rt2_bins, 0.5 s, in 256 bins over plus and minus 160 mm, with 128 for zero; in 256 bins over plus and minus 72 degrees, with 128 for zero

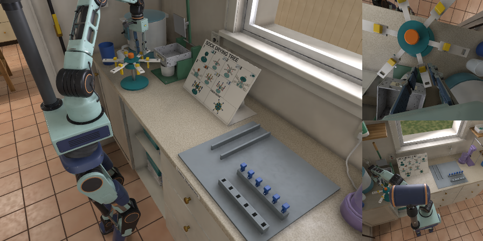R 463 423 180, 0 0 -100, -47 88 0, 36. Base. Camera -48 -913 793, 39 67 -63, 86 -51 0

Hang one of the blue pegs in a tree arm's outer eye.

0 128 127 146 128 128 128 188 128 128 128
